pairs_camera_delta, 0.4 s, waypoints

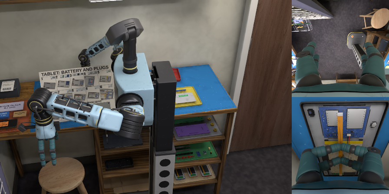R -384 -80 2412, -1 81 59, 18 58 -80, 0, tips 19 -5 108, 19 6 108, -19 5 108, -19 -5 108. L -349 191 1333, 0 81 59, -13 -58 80, 112, tips 19 66 131, 19 -66 131, -19 -66 131, -19 66 131. Base. Camera 2227, 1 -81 -59

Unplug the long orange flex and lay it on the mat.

R: position x=+166 y=-20 z=+29 rotation rx=-0.2 ry=+0.1 rz=-0.1 thumb thumb_x=+0 thumb_y=+6 thumb_z=-5 index index_x=+0 index_y=-10 index_z=-8 middle middle_x=+0 middle_y=-10 middle_z=-8 ring ring_x=+0 ring_y=+10 ring_z=-8 | L: position x=+0 y=+0 z=+0 rotation rx=+0.0 ry=+0.0 rz=+0.1
